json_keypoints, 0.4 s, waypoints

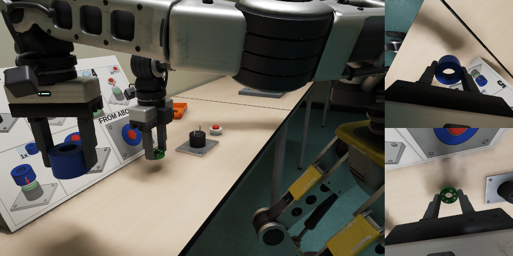R 505 -3 51, 0 0 -100, -51 -86 0, 42. L 609 208 146, 0 0 -100, 99 -11 0, 55. Base. Camera 429 561 320, -3 -93 -35, -100 4 -3
{"right": {"points": [504.6, -3.4, 171.3, 520.7, 23.4, 51.4, 488.9, -29.6, 51.2]}, "left": {"points": [608.4, 208.5, 265.9, 645.9, 204.3, 145.9, 571.3, 212.5, 145.8]}, "base": [0.0, 0.0, 0.000]}

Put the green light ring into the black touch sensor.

{"right": {"points": [474.1, -39.2, 226.7, 484.6, -14.8, 106.7, 463.3, -62.7, 106.6]}, "left": {"points": [608.1, 208.3, 266.3, 641.3, 204.6, 146.4, 575.5, 211.9, 146.3]}, "base": [-0.2, 0.0, 0.000]}
